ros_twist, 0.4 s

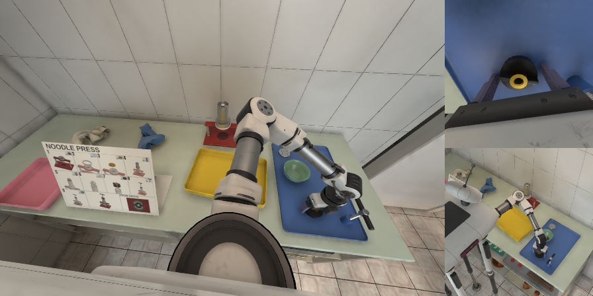R 492 -359 819, 0 0 -100, 17 -99 0, 88. Base. Camera 246 8 1474, 64 7 -77, 11 -99 0

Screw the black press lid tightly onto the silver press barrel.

twist: {linear: {x: 0.000, y: 0.000, z: 0.000}, angular: {x: 0.00, y: 0.00, z: 0.00}}
gripper: {position: 0.074}
cmd_vel: {linear: {x: 0.000, y: 0.000}, angular: {z: 0.000}}
